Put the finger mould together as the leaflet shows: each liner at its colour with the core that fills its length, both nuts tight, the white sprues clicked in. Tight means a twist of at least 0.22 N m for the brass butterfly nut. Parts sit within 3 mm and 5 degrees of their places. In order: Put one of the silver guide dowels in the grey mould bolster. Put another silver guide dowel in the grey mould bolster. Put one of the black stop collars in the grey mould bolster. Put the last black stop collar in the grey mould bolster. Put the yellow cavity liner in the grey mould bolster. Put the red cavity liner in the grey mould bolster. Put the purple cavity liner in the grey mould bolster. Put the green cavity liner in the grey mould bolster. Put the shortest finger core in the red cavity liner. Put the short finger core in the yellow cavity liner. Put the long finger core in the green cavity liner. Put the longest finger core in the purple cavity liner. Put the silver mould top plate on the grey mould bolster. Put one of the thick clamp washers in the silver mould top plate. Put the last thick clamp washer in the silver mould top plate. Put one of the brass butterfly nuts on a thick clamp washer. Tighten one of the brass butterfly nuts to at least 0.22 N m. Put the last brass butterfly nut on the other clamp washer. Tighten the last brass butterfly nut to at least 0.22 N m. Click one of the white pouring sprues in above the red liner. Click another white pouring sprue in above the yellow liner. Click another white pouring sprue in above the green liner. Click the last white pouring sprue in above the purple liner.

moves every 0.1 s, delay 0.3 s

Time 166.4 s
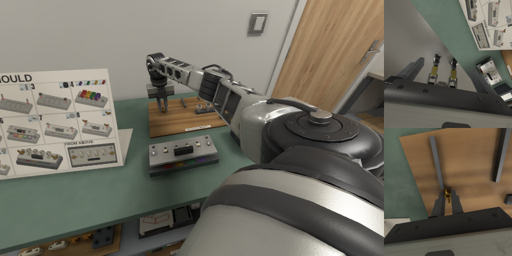C539 R464592397500600500594500535015e516540347 L415525277500600500558500581110e412483206 E447540

R501480474500486500500
R502486470499483500500
R502490468499482500500
R502493466499482500500
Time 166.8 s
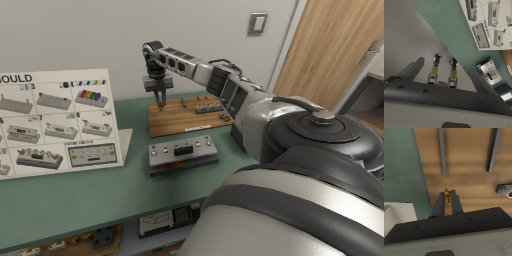C539 R465580388500600501589500547015e524537348 L415525277500600500558500581110e412483206 E447540

R502495465499482500500
R502498465499482500500
R501500465499482500500
R501501464500481500500
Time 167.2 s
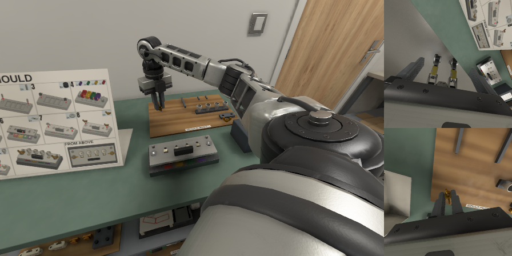C539 R466577374500600500572500569015e532537349 L415525277500600500558500581110e412483206 E447540

R501501463500481500500
R502500464499482499500
R502500465499482499500
R502501466499482500500
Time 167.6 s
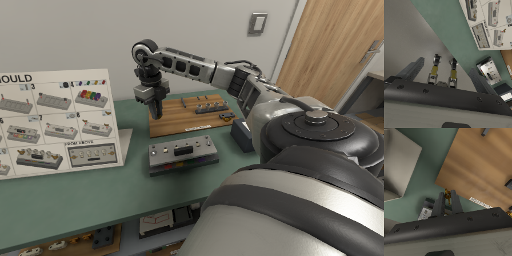C539 R467577358499600501550500587015e537538348 L415525277500600500558500581110e412483206 E447540

R502501466499482500500
R502502465500482500500
R502503466500482500500
R501504467499485500500
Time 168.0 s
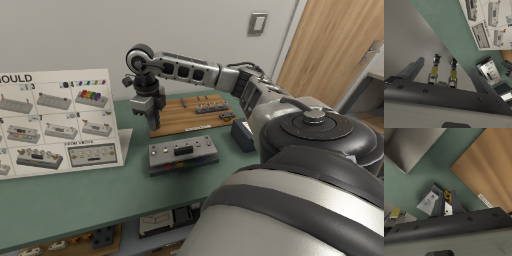C539 R468577344500600500528500596015e538539348 L415525277500600500558500581110e412483206 E447540

R501505469499489500500
R501505478500494500500
R500503490
R500502497
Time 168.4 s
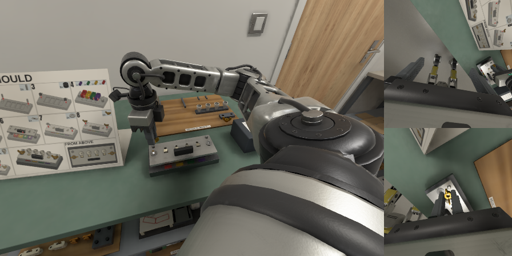C539 R469578329500600500503500600015e537540348 L415525277500600500558500581110e412483206 E447540

hold
hold
hold
hold
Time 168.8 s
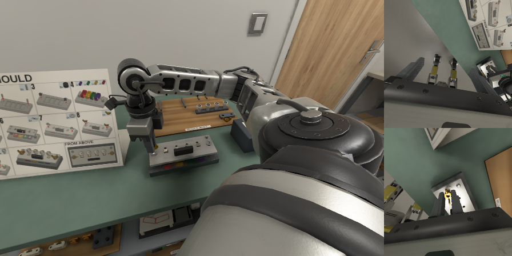C539 R469580325500600500500500600015e536541348 L415525277500600500558500581110e412483206 E447540

hold
R499502501
R499504502
R500505501
R501506500
R501506500
R501505500
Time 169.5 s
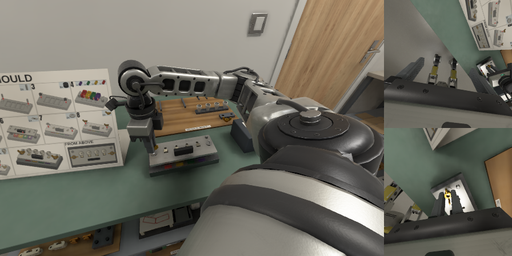C539 R469581325500600500500500600015e536541348 L415525277500600500558500581110e412483206 E447540

hold
hold
R501501500500522499500
R500501500500544499500
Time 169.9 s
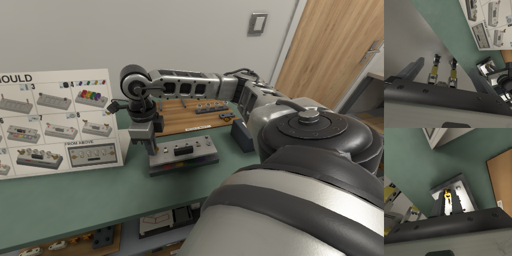C539 R469583325500600500500500600015e536542348 L415525277500600500558500581110e412483206 E447540

R500501500500552500500
R500501500500549500500
R500501500500531500500
R500501500500511500528
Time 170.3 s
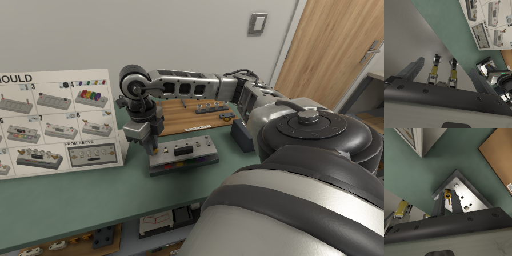C539 R469583326500600500550500587015e536543348 L415525277500600500558500581110e412483206 E447540

hold
hold
hold
R500500498
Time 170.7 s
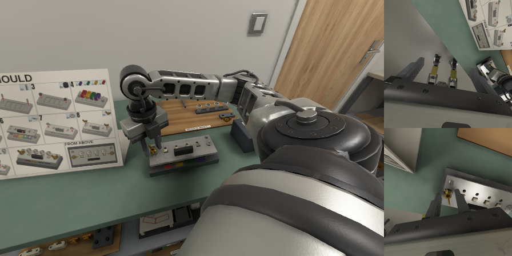C539 R469583326500600500572500570043e536543348 L415525277500600500558500581110e412483206 E447540

R502500488500497500500
R504501479500495500500
R500500477500495500500
R494499481500495500500
R487499488500494500500e481500500
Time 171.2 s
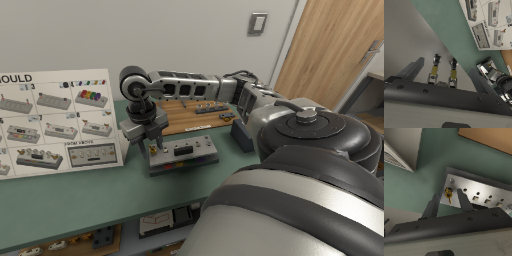C539 R470583322500600500570500572043e535544348 L415525277500600500558500581110e412483206 E447540

R481499494499494500500
R479499503499494500500
R481500512500494500500
R487499518500494501500
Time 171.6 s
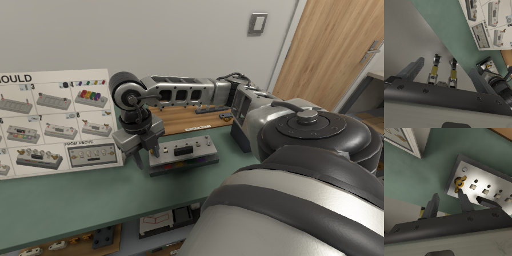C539 R466584315500600500563500577044e527545347 L415525277500600500558500581110e412483206 E447540

R494499520500495501500
R505499518500495500500
R513500513501494500500
R520500505501494500500
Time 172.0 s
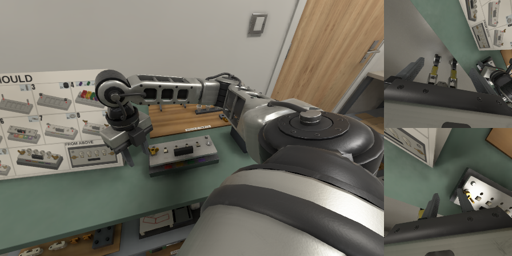C539 R460583320500600499557500582043e525544347 L415525277500600500558500581110e412483206 E447540

R524500498500495500500
R523500490500495500500
R520501482500494499500
R511500479500494499500
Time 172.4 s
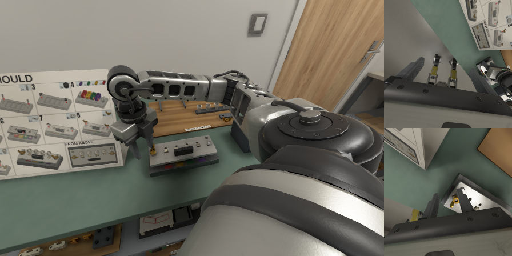C539 R465583324500600500549500587043e534543348 L415525277500600500558500581110e412483206 E447540

R501500480500495500500
R491500485500495500500
R484500489499494500500
R480500498499494500500
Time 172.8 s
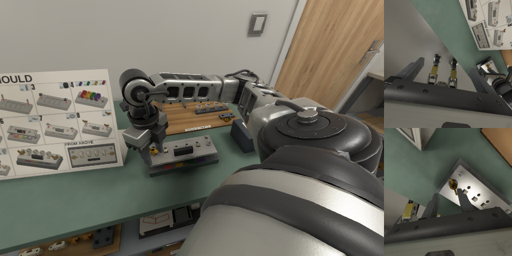C539 R472583318500600500542500591044e536543348 L415525277500600500558500581110e412483206 E447540

R479500506500494500500
R483501514500494500500
R489501519500495500500
R499501519500495500500
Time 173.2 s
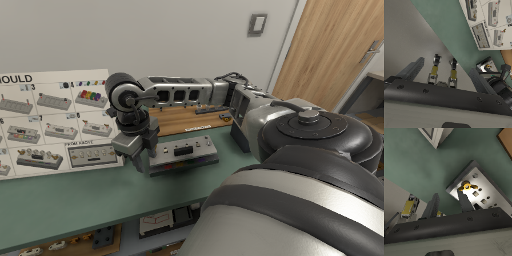C539 R465583315500600500534500594043e526545347 L415525277500600500558500581110e412483206 E447540

R509500516501494501500
R517500512501494501500
R523499506500495500500
R524499498500495500500
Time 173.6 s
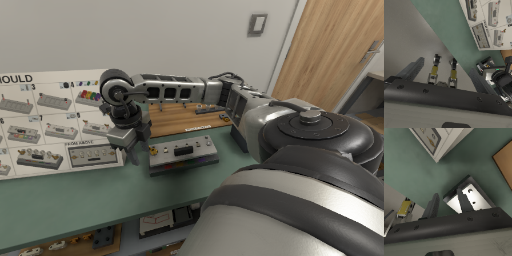C539 R462584321501600499527501596042e527544347 L415525277500600500558500581110e412483206 E447540

R522500490500495499500
R515500483500494499500
R507500480500494500500
R497501482500495500500
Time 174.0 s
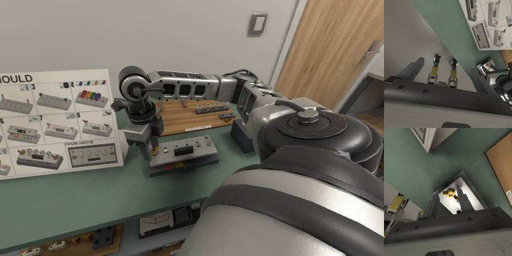C539 R471583323500600500517500598043e539542348 L415525277500600500558500581110e412483206 E447540

R488502485500495500500
R481502492499494500500
R478501499499494500500
R480500507500494500500
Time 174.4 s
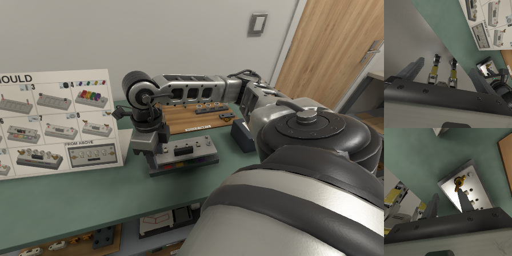C539 R473584315500600500509500600044e534544348 L415525277500600500558500581110e412483206 E447540

R484500513500494500500
R494499517500495500500
R504499518500495501500
R512500516501495501500
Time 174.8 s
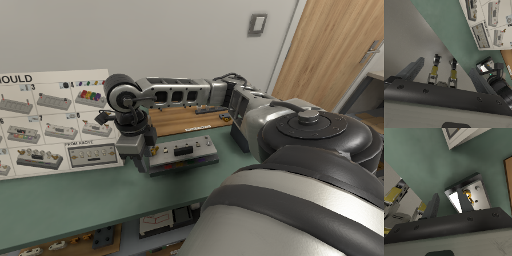C539 R465584316501600500500500600043e527545347 L415525277500600500558500581110e412483206 E447540

R519500512501494500500
R524500505500494500500
R526500498500495500500
R521500489500495499500
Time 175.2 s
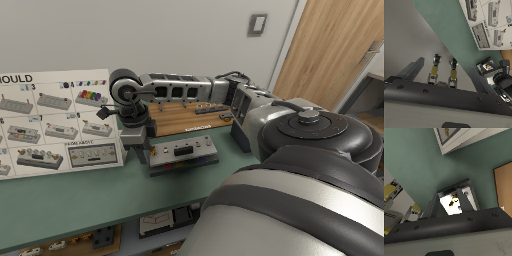C539 R466584322500600500493500600043e532544348 L415525277500600500558500581110e412483206 E447540

R512500484500495499500
R502500482500495499500
R494501481500494500500e485502502
R485500486500494500500
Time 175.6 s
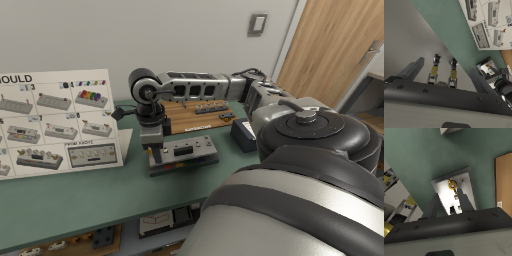C539 R476584321500600500483500599044e542542347 L415525277500600500558500581110e412483206 E447540

R479500493500494500500
R478500502499494500500
R481500509500495500500
R489500515500495501500
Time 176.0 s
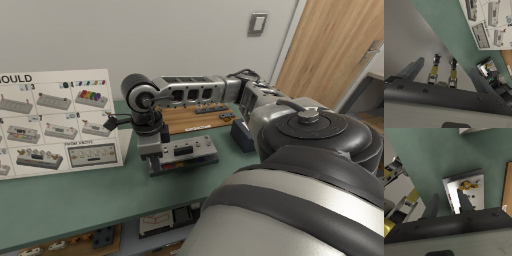C539 R473584315500600501476500597044e536542348 L415525277500600500558500581110e412483206 E447540

R497500518500494501500
R507500519500494500500
R515500516500495500500
R511500513
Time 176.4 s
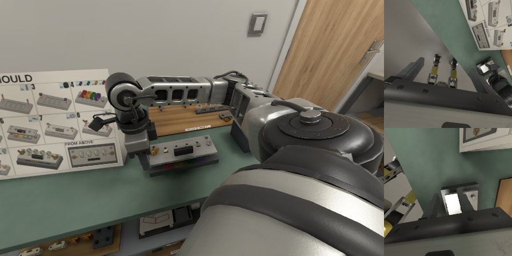C539 R466584317501600500468500595042e530543348 L415525277500600500558500581110e412483206 E447540

R504500510501499500500
hold
hold
R500500500500500500460
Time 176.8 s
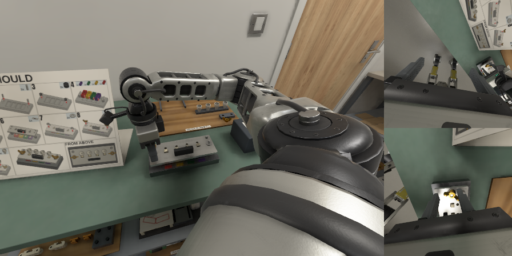C539 R470584324500600499461501592043e536542348 L415525277500600500558500581110e412483206 E447540

R500500500500500500460
R500500500500501500461
hold
hold
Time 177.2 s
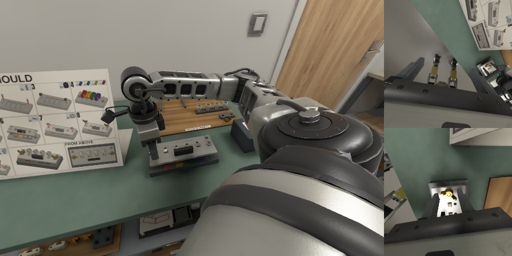C539 R470584325500600500460500592039e537542348 L415525277500600500558500581110e412483206 E447540

hold
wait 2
R500500498500515500500
R500500499500530500500
R500500499500536500500
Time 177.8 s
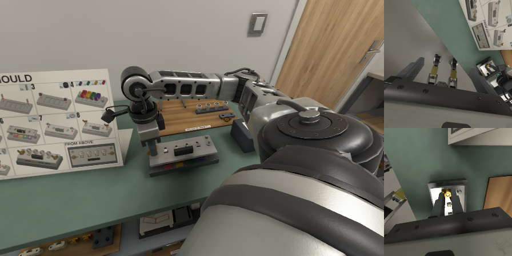C539 R470584325500600500461500592015e537542348 L415525277500600500558500581110e412483206 E447540

R500500499500537500500
R499500500500536500500
R499500500500536500500
R499500500500537500500
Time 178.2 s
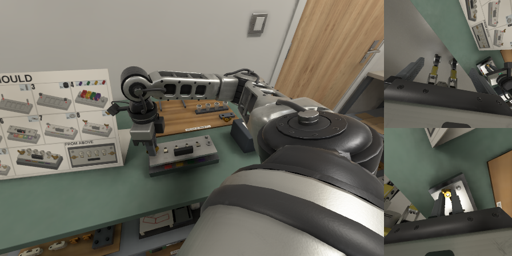C539 R470584325500600500504500600015e537542348 L415525277500600500558500581110e412483206 E447540

R499501500500537500500
R499501500500537501500
R500501500500535500500e500499500
R500501500500526500500
